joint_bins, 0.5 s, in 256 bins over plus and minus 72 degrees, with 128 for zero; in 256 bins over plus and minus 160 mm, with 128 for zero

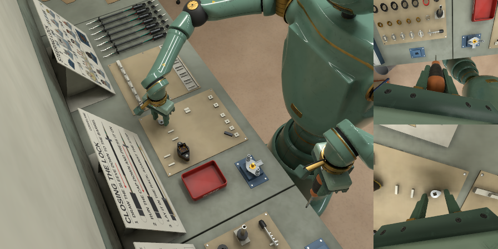R joints 87 34 -98 72 -121 86 -15, 574 -248 827, 1 -1 -100, 47 -88 1, 40. L joints 141 71 -115 129 148 -115 74, 357 309 1082, 0 0 -100, -34 -94 0, 29. Torso joints 305. Base. Camera 793 515 1919, -22 -52 -82, -89 45 -5

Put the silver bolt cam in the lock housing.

127 128 128 127 128 127 128 93 128 128 128 128 128 128 128 0 128 128 128 128
